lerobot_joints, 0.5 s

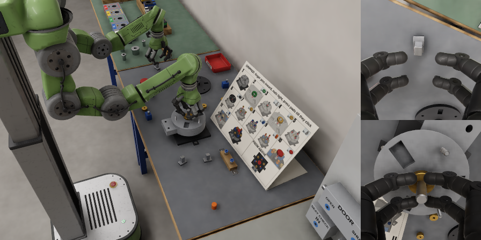R joints -6 -10 61 58 126 139 14, 505 -152 87, 0 0 -100, -49 87 0, 7, tips 18 -12 131, 18 11 130, -18 11 130, -18 -11 130. L joints 14 4 42 60 131 134 -45, 527 312 54, 0 0 -100, 94 33 0, 33, tips 19 25 131, 18 -25 131, -18 -25 131, -18 25 131. Torso joints 792. Base. Camera 135 -1057 1012, 25 67 -70, 94 -35 -1
{"right_j1.pos": -6.2, "right_j2.pos": -10.0, "right_j3.pos": 61.0, "right_j4.pos": 57.9, "right_j5.pos": 126.3, "right_j6.pos": 139.4, "right_j7.pos": 13.6, "right_grip.pos": 6, "right_thumb_x.pos": 18.4, "right_thumb_y.pos": -11.9, "right_thumb_z.pos": 130.6, "right_index_x.pos": 18.4, "right_index_y.pos": 11.5, "right_index_z.pos": 130.3, "right_middle_x.pos": -18.4, "right_middle_y.pos": 11.2, "right_middle_z.pos": 130.1, "right_ring_x.pos": -18.4, "right_ring_y.pos": -11.3, "right_ring_z.pos": 130.1, "left_j1.pos": 14.5, "left_j2.pos": 3.5, "left_j3.pos": 41.8, "left_j4.pos": 60.5, "left_j5.pos": 130.5, "left_j6.pos": 134.0, "left_j7.pos": -44.7, "left_grip.pos": 27, "left_thumb_x.pos": 18.5, "left_thumb_y.pos": 24.8, "left_thumb_z.pos": 130.9, "left_index_x.pos": 18.4, "left_index_y.pos": -24.6, "left_index_z.pos": 131.3, "left_middle_x.pos": -18.4, "left_middle_y.pos": -24.6, "left_middle_z.pos": 131.0, "left_ring_x.pos": -18.4, "left_ring_y.pos": 24.7, "left_ring_z.pos": 131.0, "t1.pos": 791.7, "forward.pos": 0.0, "left.pos": 0.0, "turn_left.pos": 0.0}

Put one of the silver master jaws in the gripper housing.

{"right_j1.pos": -5.9, "right_j2.pos": -7.8, "right_j3.pos": 59.4, "right_j4.pos": 55.5, "right_j5.pos": 126.6, "right_j6.pos": 139.4, "right_j7.pos": 13.4, "right_grip.pos": 6, "right_thumb_x.pos": 18.5, "right_thumb_y.pos": -11.9, "right_thumb_z.pos": 130.7, "right_index_x.pos": 18.4, "right_index_y.pos": 12.2, "right_index_z.pos": 130.6, "right_middle_x.pos": -18.4, "right_middle_y.pos": 11.8, "right_middle_z.pos": 130.4, "right_ring_x.pos": -18.4, "right_ring_y.pos": -11.9, "right_ring_z.pos": 130.4, "left_j1.pos": 14.5, "left_j2.pos": 3.5, "left_j3.pos": 41.9, "left_j4.pos": 60.5, "left_j5.pos": 130.5, "left_j6.pos": 134.1, "left_j7.pos": -44.7, "left_grip.pos": 27, "left_thumb_x.pos": 18.5, "left_thumb_y.pos": 24.8, "left_thumb_z.pos": 130.9, "left_index_x.pos": 18.4, "left_index_y.pos": -24.7, "left_index_z.pos": 131.2, "left_middle_x.pos": -18.4, "left_middle_y.pos": -24.2, "left_middle_z.pos": 130.9, "left_ring_x.pos": -18.4, "left_ring_y.pos": 24.9, "left_ring_z.pos": 130.9, "t1.pos": 791.7, "forward.pos": 0.1, "left.pos": 0.0, "turn_left.pos": 0.0}
